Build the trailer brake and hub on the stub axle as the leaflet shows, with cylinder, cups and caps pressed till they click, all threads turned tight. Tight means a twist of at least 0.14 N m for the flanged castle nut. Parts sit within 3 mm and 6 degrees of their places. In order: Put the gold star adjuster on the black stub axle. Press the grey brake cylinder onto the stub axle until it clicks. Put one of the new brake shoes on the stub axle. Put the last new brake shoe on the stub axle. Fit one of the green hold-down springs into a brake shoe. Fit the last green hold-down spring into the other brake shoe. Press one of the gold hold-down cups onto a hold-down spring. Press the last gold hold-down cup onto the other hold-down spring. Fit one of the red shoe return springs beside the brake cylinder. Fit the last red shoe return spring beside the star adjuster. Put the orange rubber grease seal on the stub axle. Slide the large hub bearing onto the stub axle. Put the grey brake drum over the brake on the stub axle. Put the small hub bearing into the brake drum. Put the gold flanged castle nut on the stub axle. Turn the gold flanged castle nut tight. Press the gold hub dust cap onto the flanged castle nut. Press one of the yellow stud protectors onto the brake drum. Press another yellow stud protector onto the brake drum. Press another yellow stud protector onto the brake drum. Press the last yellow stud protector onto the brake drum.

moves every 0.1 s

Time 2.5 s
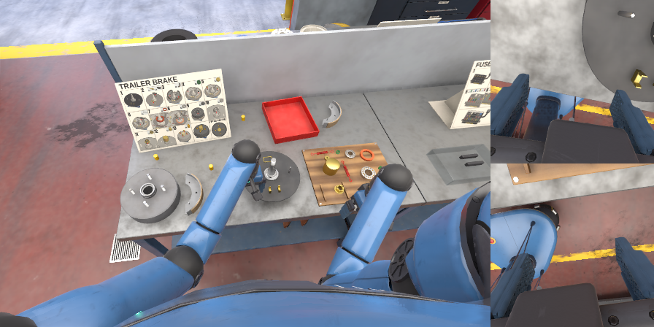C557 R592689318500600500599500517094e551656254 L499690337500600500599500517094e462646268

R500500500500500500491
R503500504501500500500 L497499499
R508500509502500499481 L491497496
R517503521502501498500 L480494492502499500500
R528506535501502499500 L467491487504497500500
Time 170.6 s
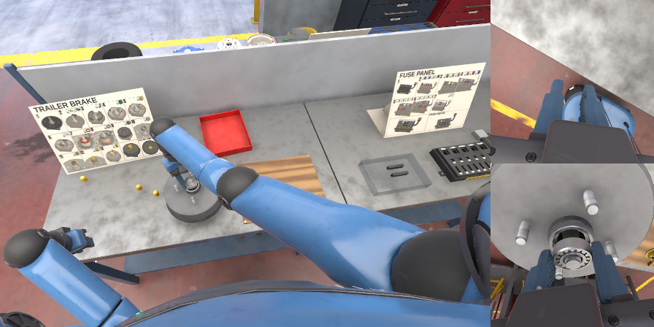C557 R450687345518596477578501563043e495616303 L378683290486596525587500549022e446656230

R500494500496500497500
R500492500497500498500
R500498500498500498500
R500505500
R501505499
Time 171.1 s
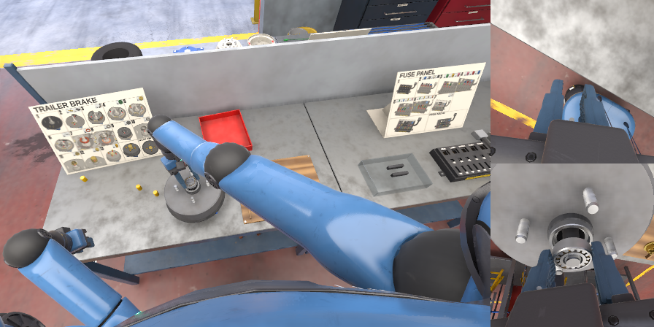C557 R450687345522594473578500563043e490602309 L379683290486596525587500549022e446656230

R501504499
hold
hold
hold
Re503509497 L500501500
R500499500e506520495 L500503500
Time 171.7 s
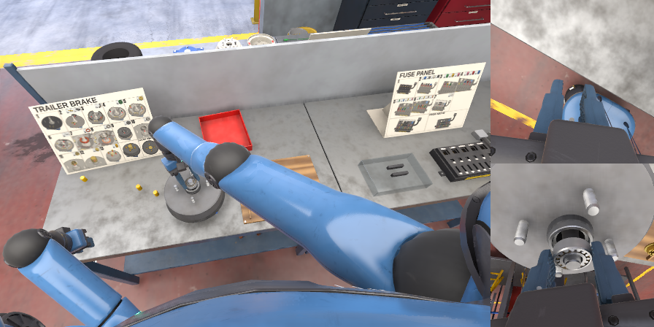C557 R450687345521594473578500563043e490603309 L379683290486596525587500549022e446656230

Re507525494 L500506500e500507500
Re506524494 L500509500e501510499
Re505523496 L500511499e500511500
Re503520497 L500511499e500511500
Re502515498 L500510500e500510500
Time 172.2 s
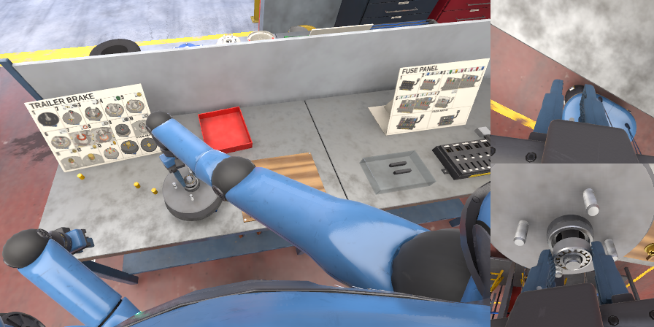C557 R450682345521594473578500563043e493610306 L378683290486596525587500549022e446656230

R500500499 L500507500e500507500
L500503500
hold
hold
hold
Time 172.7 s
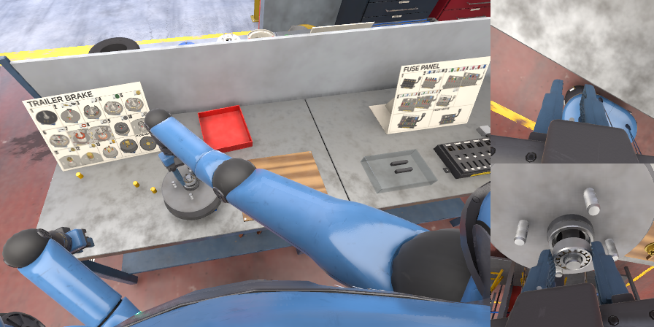C557 R450680345522594473578500563043e494611305 L378683290486596525587500549022e446656230

L507500501500501500494
L516499504501502500488
L531498509502503501500
L545498514502505501485
L555500517503508501500
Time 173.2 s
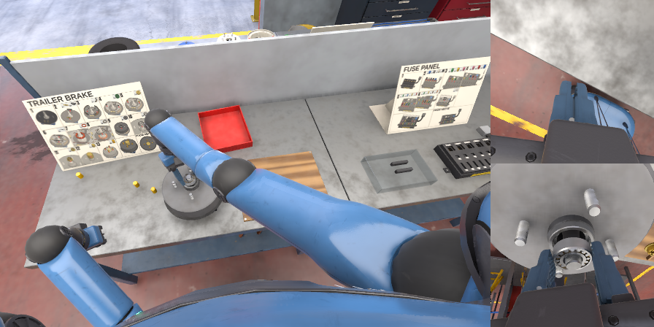C557 R450680345522594473578500563043e494611305 L391683294486595527590500544004e452655224

L560502518504509501495
L561505519504509501500
L561508519504509501500
L561512519504509501500
L560516518504509500500
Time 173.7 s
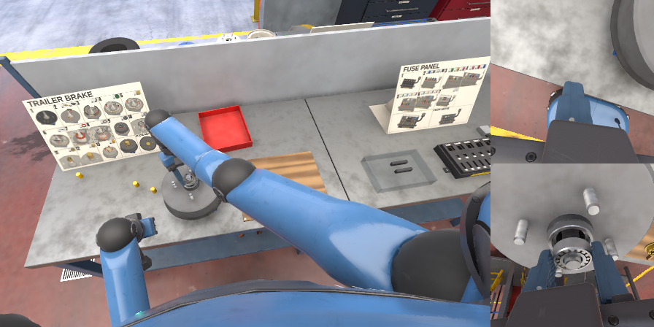C557 R450680345522594473578500563043e493611306 L424687304488593535596501529000e449652208

L558518517504509499500
L554519517504508499500
L547518515503506500500
L538515512502504500500
L526511507501503499500
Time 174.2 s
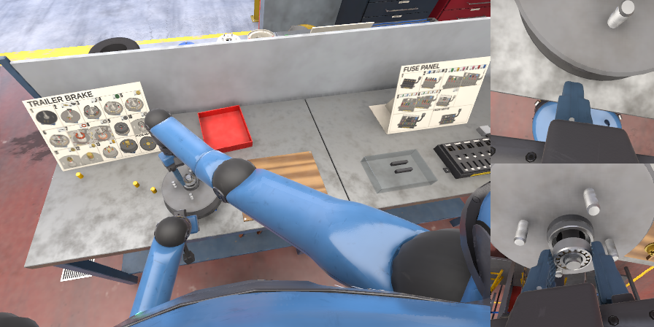C557 R450680345522594473578500563043e493611305 L451696312492591541598501517000e438653210

L515506505
L506502503
L501500503
L499500504
L499500505
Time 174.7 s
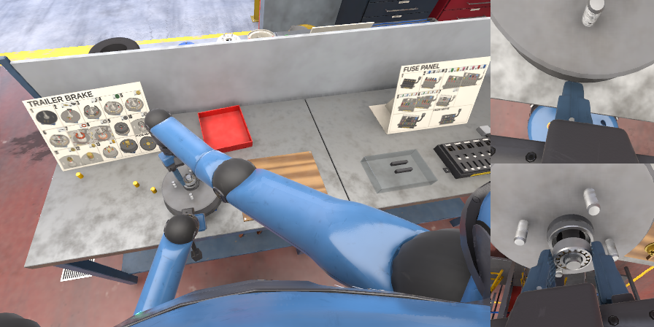C557 R450680345522594473578500563043e494611306 L455698314493591542599500516000e438653213

L500500505
L500500503
hold
L500499502
hold
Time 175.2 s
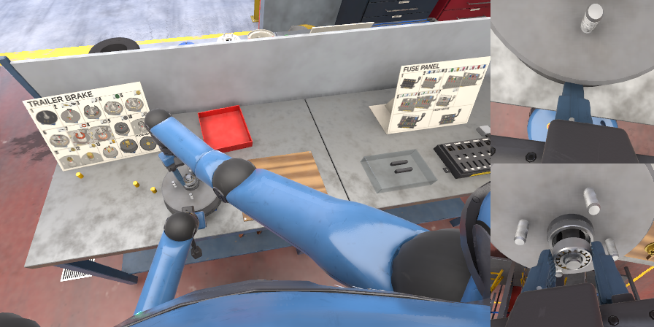C557 R450680345522594473578500563043e493611306 L455698316493591541599500516000e438654215

R500500501
hold
hold
R500500501
R499500502 L499500503
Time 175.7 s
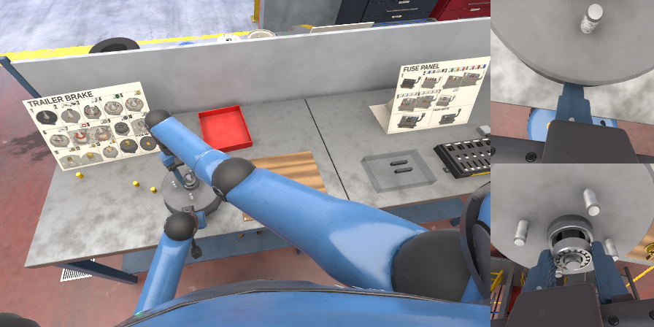C557 R450680345522594473578500563043e493611306 L455698316493591541599500516000e438654215

hold
L500499504
hold
hold
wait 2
R500500502
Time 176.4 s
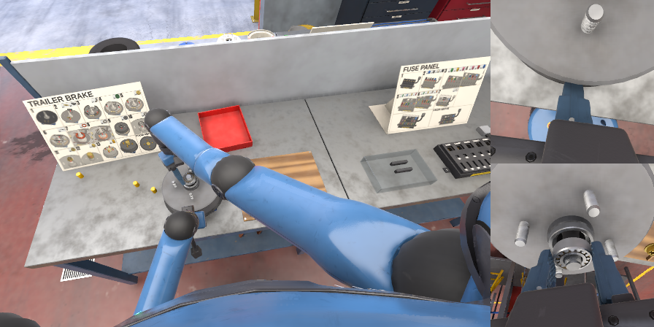C557 R450680346522594473578500563043e493609307 L455698316493591541599500516000e438654215

hold
R500500502
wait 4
L499499505
hold
L500499505
hold
hold
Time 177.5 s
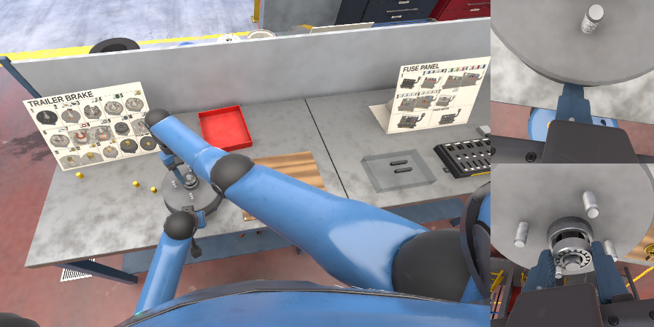C557 R450680346522594473578500563043e493609307 L455698316493591541599500516000e439654216

R499500500
L500499506
hold
hold
L499500505
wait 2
R500501501
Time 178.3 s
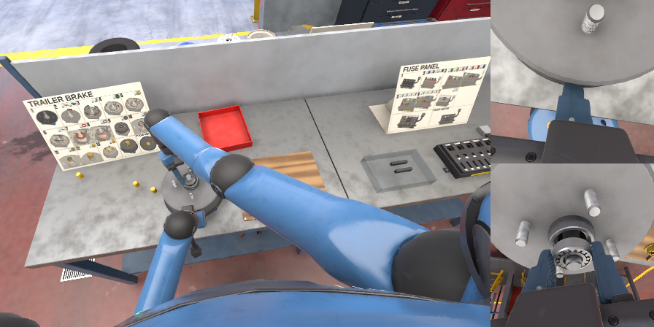C557 R449680346522594473578500563043e493609307 L455698316493591541599500516000e439654216

R500502501
R501503501
R501503502500500501500
R500504502
R500504501
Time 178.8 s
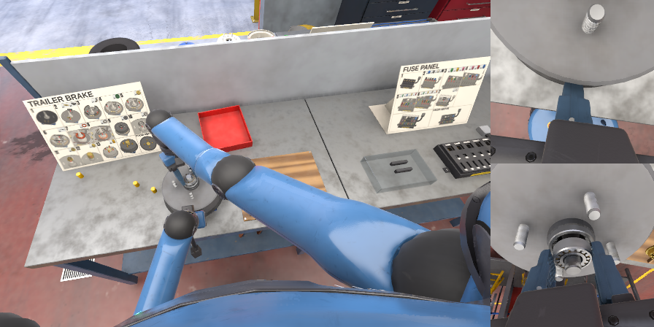C557 R450682346521594473578501563043e493609307 L455698316493591541599500516000e439654216

R500504501
R500504501
hold
R500502501
hold
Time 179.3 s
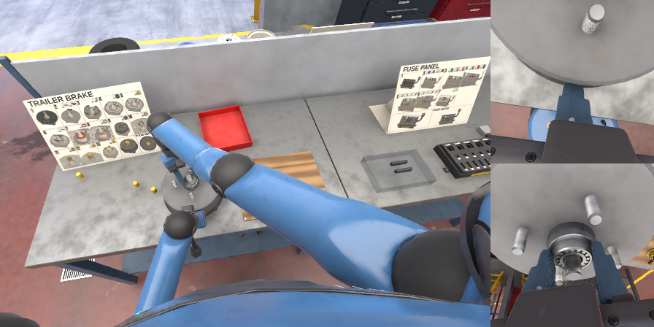C557 R450684346521594473578501563043e493608307 L455698316493591541599500516000e439654216

hold
hold
R500501501 L500499503
R500502501 L500499501
R500503501 L501500497
R500504501 L502501493
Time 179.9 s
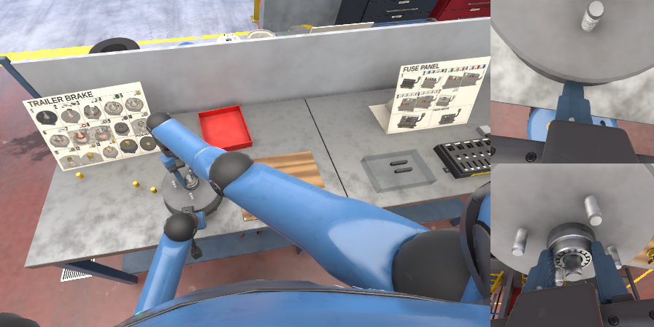C557 R450684346521594473578501563043e492607308 L455698315493591542599500516000e438654215

L501501493
L500500495
hold
hold
L500501501
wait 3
L500500502
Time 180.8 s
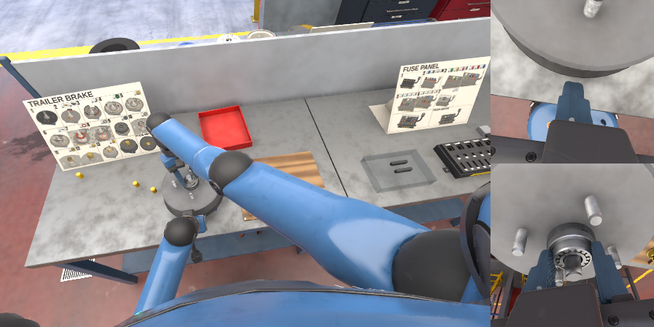C557 R450684346521594473578500563043e492607308 L455698313493591542599500516000e437653213

hold
L500501502
hold
hold
hold
R500502501500500500515
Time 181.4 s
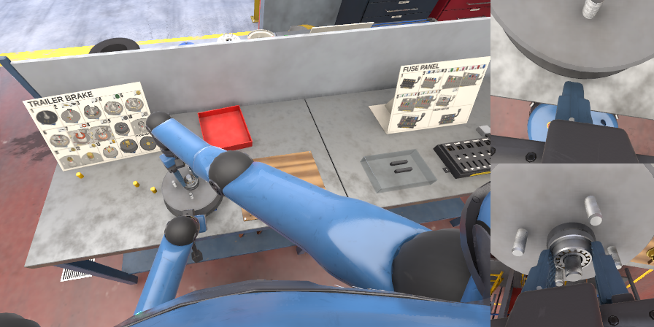C557 R450684346521594473578500563043e492607308 L455698314493591542599500516000e437653213

R500501501500500500510
hold
hold
hold
hold
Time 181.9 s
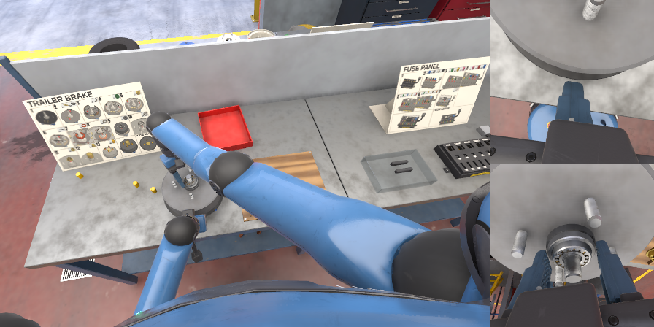C557 R450684346521594473578500563053e492607307 L455698313493591542599500516000e437653212

hold
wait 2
R500499499
hold
R500500499
hold
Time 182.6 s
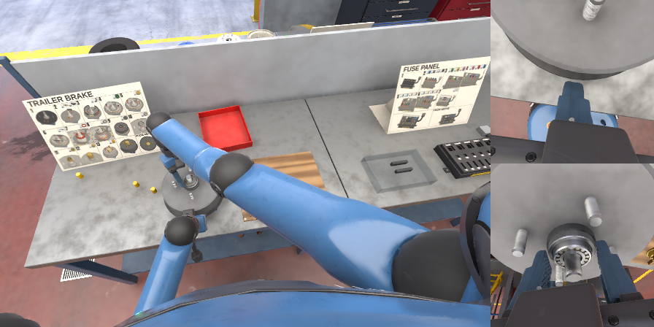C557 R450684345521594473578500563053e492608307 L455698313493591542599500516000e437653212

hold
hold
R500492499 L494496498500499500500
R500484500500500501500 L487493496
R501483501503499504500 L479489493499498500500
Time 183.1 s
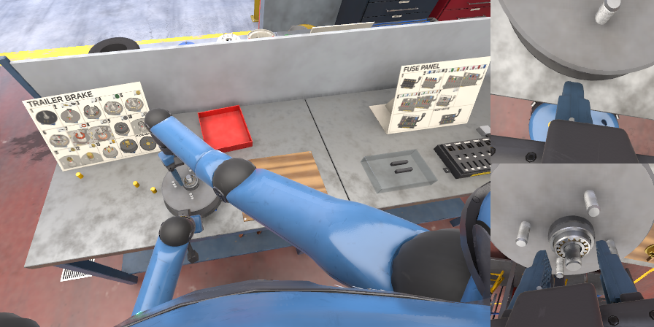C557 R450680345521594474578501563053e494611305 L453697312493591542599500517000e438653211

R504484501506499506500 L473485491498496500500
R506486500508498507503 L470484490498495500500
R513493500510495509500 L467484490498495500500
R520500500513491510500 L465483489498495500500
R525503500514489509495 L463483488498494500500
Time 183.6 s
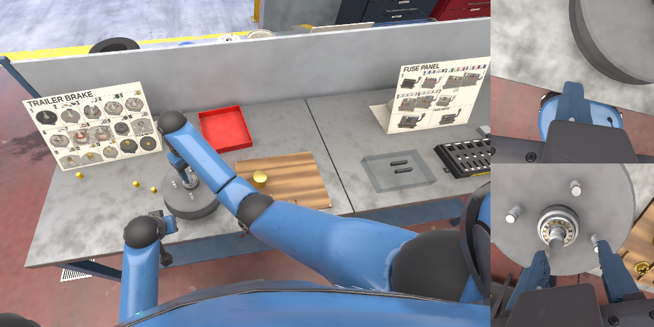C557 R456675346505600495570500571056e506632294 L433687306491592537597499526000e444652207

R539507498513483506500 L455482486497493500500
R554512496512475502493 L445481484496492499500
R561517494508472498500 L440482482496491499500
R562520493503471496500 L440485482496491500500
R561525492498471495500 L440489482496491500500
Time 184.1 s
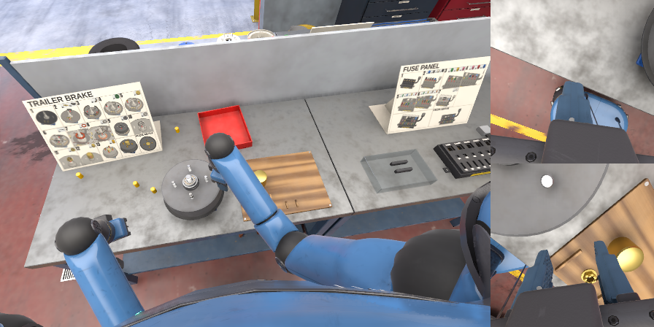C557 R486683343502599510529490595049e528649277 L402678297488595530592499540000e452654218

R559528491494471495500 L441493483496491499500
R554530491492473497500 L447496485496493499500
R550530491493476500500 L456497487497495500500
R544527492496482501500 L470498491
R537522493498488502500 L483499495499498501500
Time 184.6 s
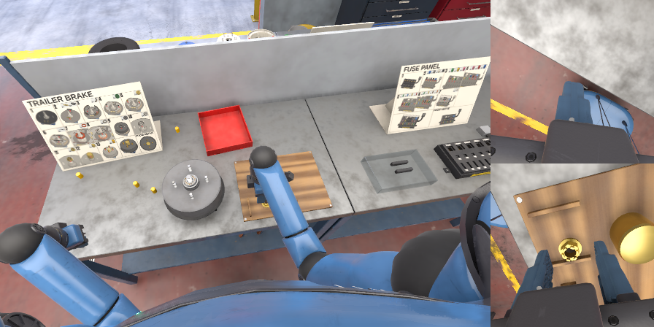C557 R514699338501600500486500599049e543654266 L380676290487596525587500549000e445656231

R525515496499493501500 L493499497
R514509498500497500500 L498499499
R506504499 L499500500500500500500
hold
hold
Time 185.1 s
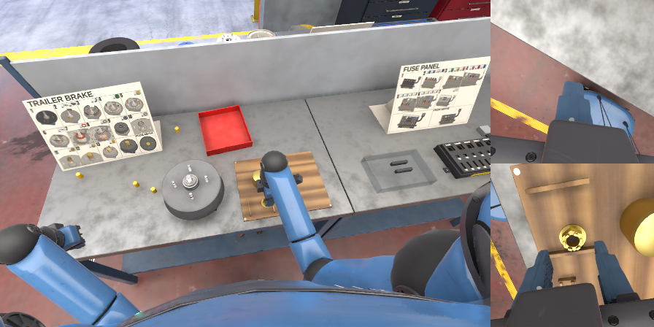C557 R519702337500600500482500598049e545655262 L379676290486596524587500549000e443656232

R500500500
hold
hold
hold
L501499500
hold
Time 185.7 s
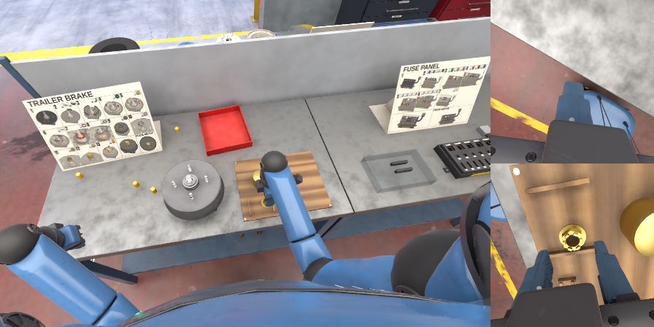C557 R519702337500600500482500598049e545655262 L379676290486596524587500549000e443656232

hold
R500507500
R499515500500501500500
R499521500
R500523500501501501500
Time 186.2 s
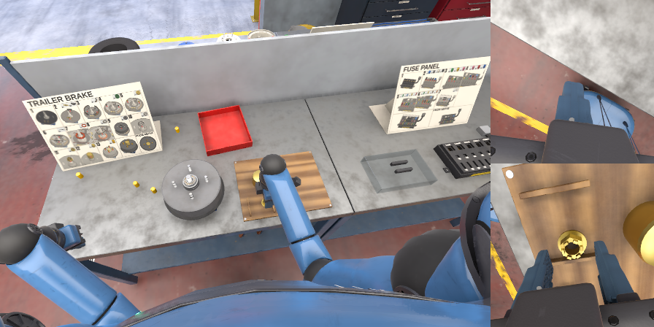C557 R519708337500600500483501599049e545655262 L379676290486596524587500549000e443656232

R500518500
R500510500500500500500
R500504500
hold
hold
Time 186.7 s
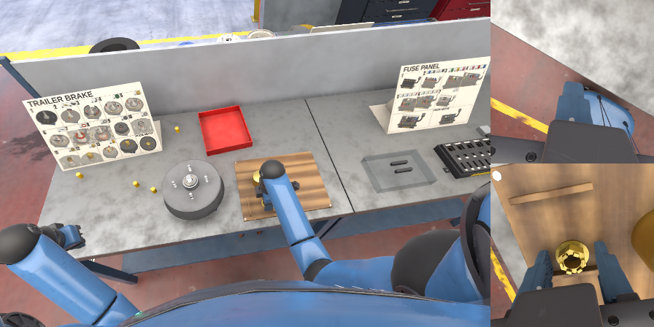C557 R519714337500600500483500599049e545655262 L379676290486596524587500549000e444656232

R500499500500500500462
hold
R500500500
hold
hold
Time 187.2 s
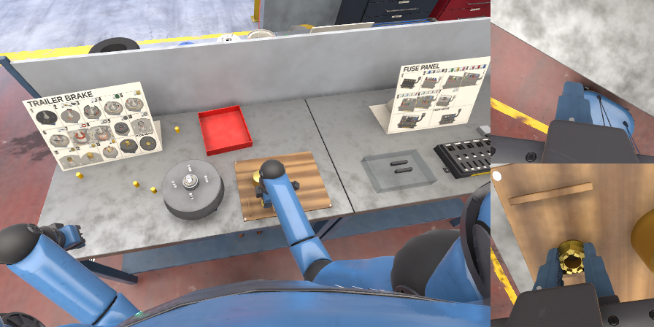C557 R519713337500600500483500599026e545655262 L379676290486596524587500549000e444656232

hold
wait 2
R499495500
R497488500500499500500
R488479501500493500500
R478472502500487500500
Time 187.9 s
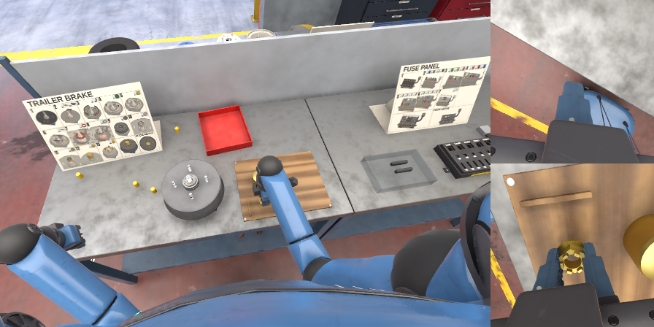C557 R515707337500600500476500597026e545655263 L379676290486596524587500549000e443656232

R466468505500479500500
R456468506500472500500
R452468506500467500500
R451469506501465501500
R449469506502464502500
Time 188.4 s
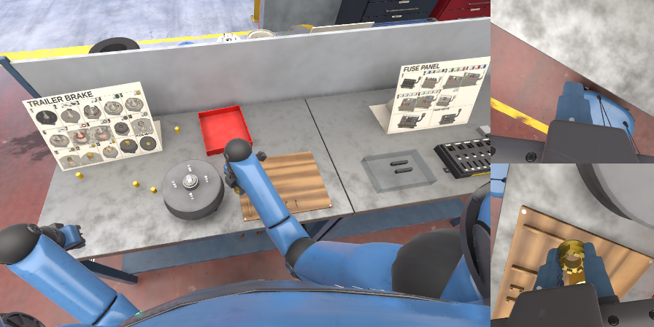C557 R491689340499600501426499568026e535651274 L379676290486596524587500549000e444656232

R449470506503464502500
R449471506503463502500
R448473506503463502500
R450476506502465500500
R453480506500469499500
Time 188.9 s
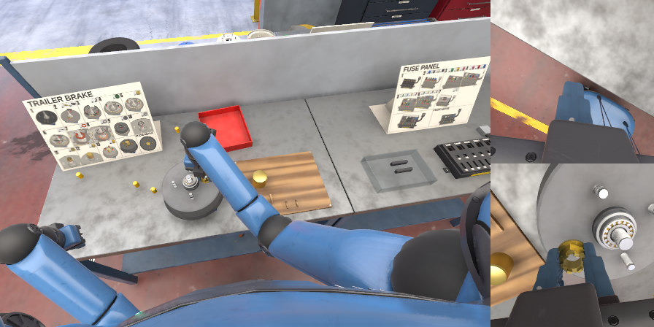C557 R462675344496600504400496505026e518643285 L379676290486596524587500549000e444656232

R460487504499476498500
R469494503498484497500
R480499502498492498500
R490501500498497499500
R497501500
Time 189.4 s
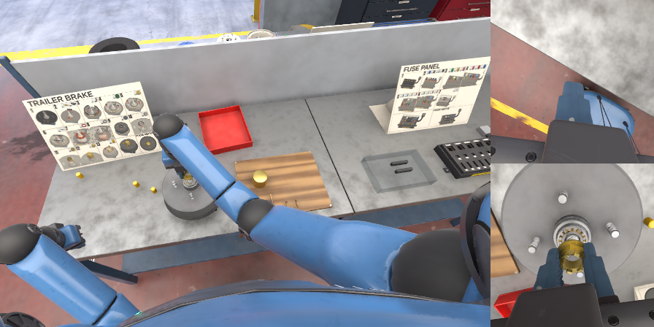C557 R450673345500600500401500484026e506633292 L379676290486596524587500549000e444656232

hold
hold
hold
R500501499500499500500
R500503499
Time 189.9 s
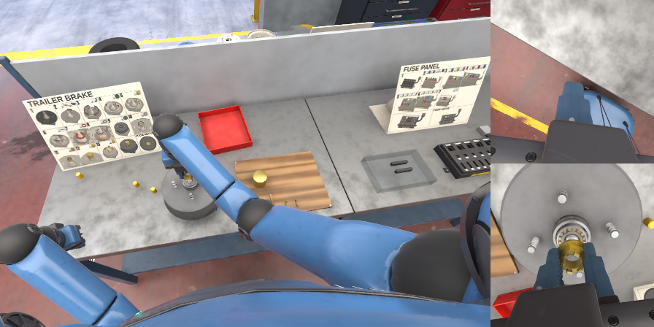C557 R450674345500600499401500483026e506633292 L379676290486596524587500549000e444656232

R500506500501499500500
R501508500501499500500
R501510499
R500511500
R500509500
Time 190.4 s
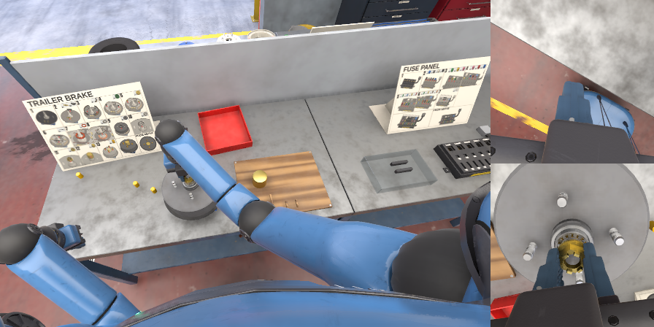C557 R450679345500600500402500482026e507634291 L379676290486596524587500549000e443656232

R500505500
R500502500
hold
hold
R500501500500522500500
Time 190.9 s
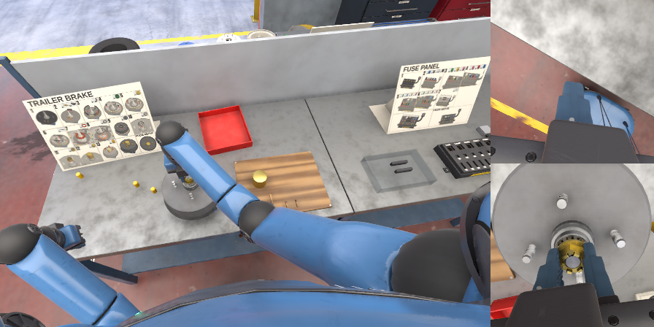C557 R450679345500600500401500487026e507634291 L379676290486596524587500549000e443656232

R500501500500543500500
R500501500500550500500
R500501500500552500500
R501501500500552500500
R501501500500552500500
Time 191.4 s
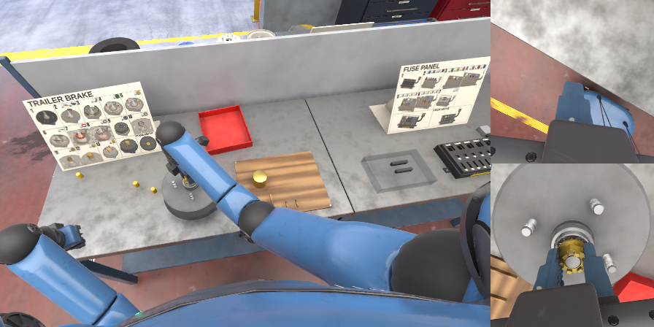C557 R450680345500600500432500573026e507634291 L379676290486596524587500549000e444656232

R501501500500552499500
R501501500500552500500
R501501500500552500500
R501501499500551499500
R501501499500551500500
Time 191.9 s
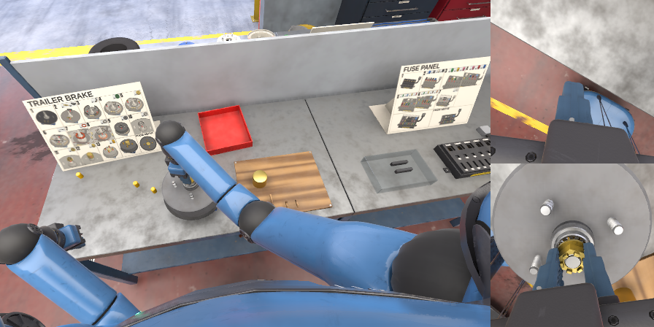C557 R450680345500600500524500597026e507634291 L379676290486596524587500549000e444656232

R501501499500551500500
R501500499500551500500
R501500499500551500500
R501500499499551500500
R501500499499551500500
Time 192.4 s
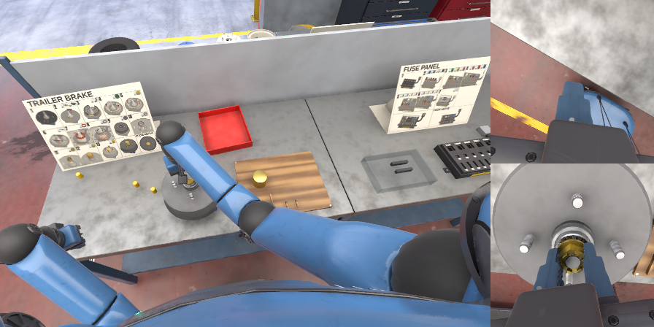C557 R450680345500600500594500534026e507634291 L379676290486596524587500549000e444656232

R501500499500551500500
R500500499500552500500
R500500499500552500500
R500500499500551500500
R500500499500551500500
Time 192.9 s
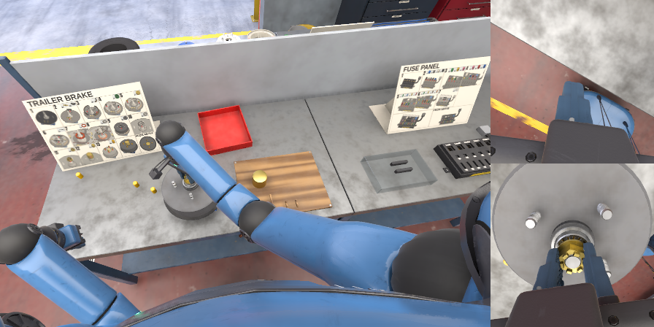C557 R450680345500600500581500441026e507634291 L379676290486596524587500549000e443656232

R500500499500551500500
R500500499500551500500
R500500499500551500500
R500500499500551500500
R500500499500551500500
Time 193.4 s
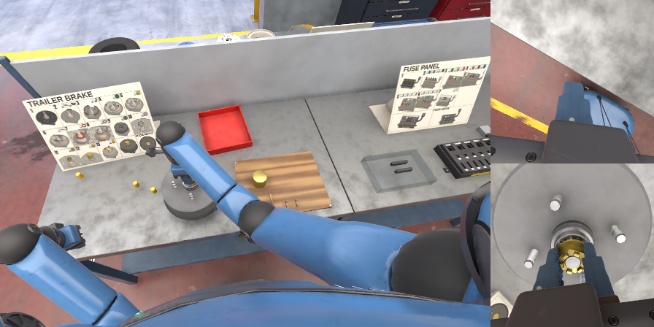C557 R450680345500600500496500400026e507634291 L379676290486596524587500549000e443656232

R500500499500551500500
R500500499500548500500
R500500500500530500500
hold
hold
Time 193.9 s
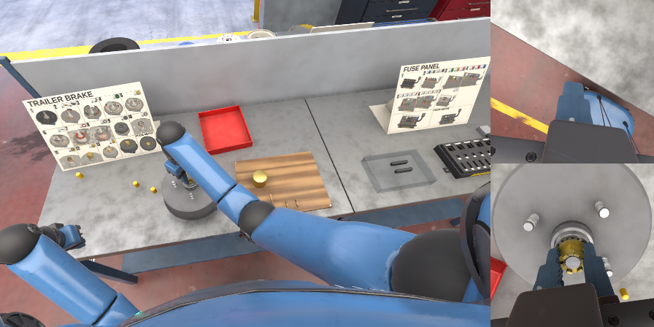C557 R450680345500600500444500417026e507634291 L379676290486596524587500549000e443656232

hold
R500500500500499500514
R500500500500497500500
R500500500500496500500
R500500500500493500500
R500500500500476500500
